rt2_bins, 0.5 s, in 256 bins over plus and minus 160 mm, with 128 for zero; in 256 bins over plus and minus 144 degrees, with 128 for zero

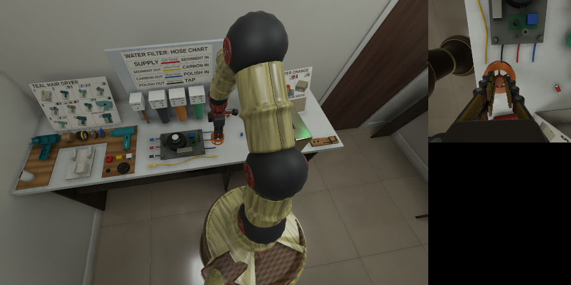R 488 -148 174, 0 -1 -100, 92 -39 0, 20. Head -32 59. Camera 34 154 990, 44 -27 -86, -52 -85 0

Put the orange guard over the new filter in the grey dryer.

0 196 210 133 128 128 128 254 128 128
